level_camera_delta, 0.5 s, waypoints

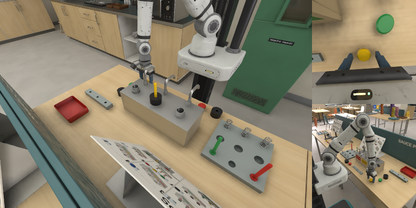R -72 528 753, 0 100 0, -78 0 63, 68. Base. Camera 556, -1 70 72, 100 2 0

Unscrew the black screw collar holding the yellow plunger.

R500304496500502500500
